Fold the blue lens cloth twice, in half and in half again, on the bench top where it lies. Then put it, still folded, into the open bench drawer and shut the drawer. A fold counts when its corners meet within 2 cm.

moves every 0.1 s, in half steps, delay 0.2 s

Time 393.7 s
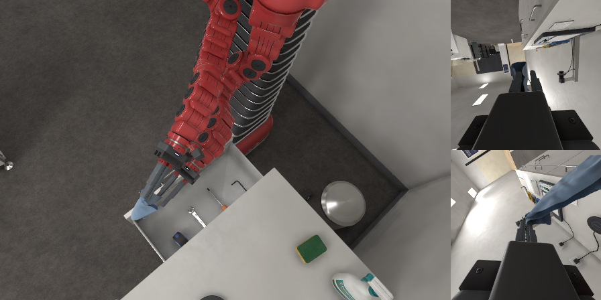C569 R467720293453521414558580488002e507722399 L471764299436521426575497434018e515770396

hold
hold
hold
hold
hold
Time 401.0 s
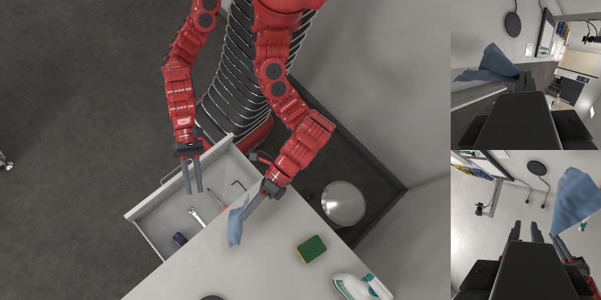C569 R499737301519526405593525526022e480743410 L531733284449561440474422443002e585728351

R493528551497490494500 L469444512495506495500e497434506
R495530551495488493500 L469444510495506495500e496428513
R501542548493484491500 L469442510493506493500e492430517
R506550542492482489500 L469438512491506493500
R516556528490482485500 L473454510491506493500
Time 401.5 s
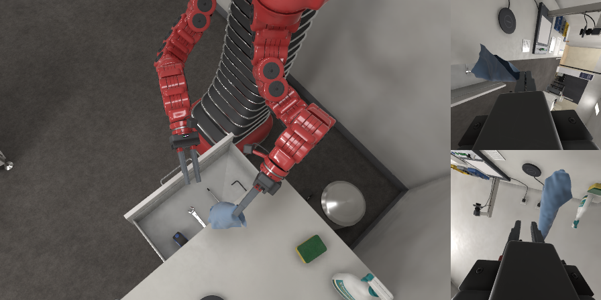C569 R498742310525523406593522530022e472750418 L526724285449562441469422445002e583718349

R523562517490482485500 L479464507493508493500
R527562506488482485500 L482472504495508493500
R527558504488482487500 L486474504495506493500
R521538503491486491500 L490482503
R511518505 L495488505498502498500
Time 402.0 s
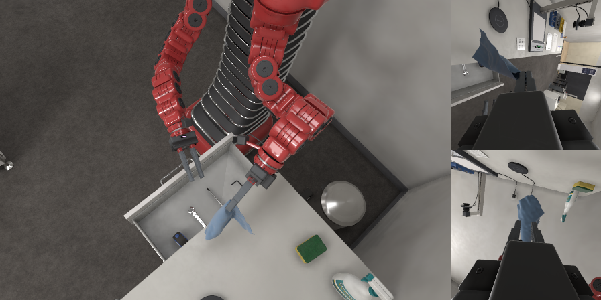C569 R501754316539514409590516540022e471764425 L520714287449562440462421451002e580709349

hold
R503496504500500500500
hold
L500498502
hold
